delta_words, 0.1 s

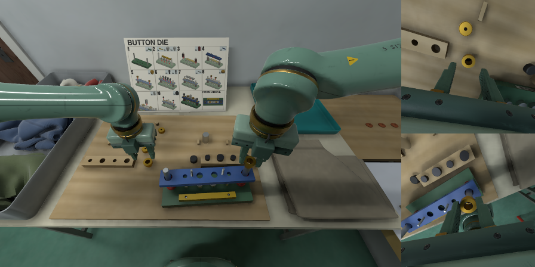R 121 333 195, 0 100 0, 97 0 -24, 29. L -178 420 263, 0 100 0, 100 0 6, 44. Base. Head 0 50. Camera 500, 0 77 64, 100 0 0

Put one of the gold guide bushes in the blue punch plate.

R down 3 near 1 tipaway 0 close 29 L right 0 tipaway 0 E500500
